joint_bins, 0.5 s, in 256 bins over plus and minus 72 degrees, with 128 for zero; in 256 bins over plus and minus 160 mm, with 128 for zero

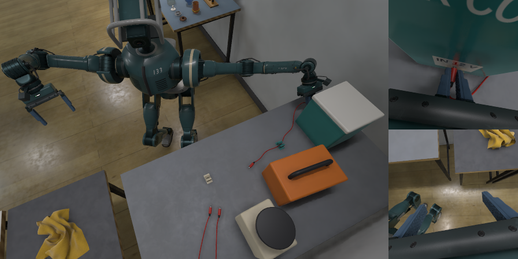R joints 146 73 -108 109 -62 93 1, 392 -310 1096, 33 27 -90, 64 -77 0, 110. L joints -49 54 96 65 -108 83 -36, 111 826 880, 53 31 -79, 51 -86 0, 11. Torso joints 271. Base. Camera 761 346 1745, -47 -11 -88, -11 99 -6

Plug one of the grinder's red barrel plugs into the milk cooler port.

128 128 128 128 128 128 128 255 128 127 129 129 128 128 128 0 128 128 128 128
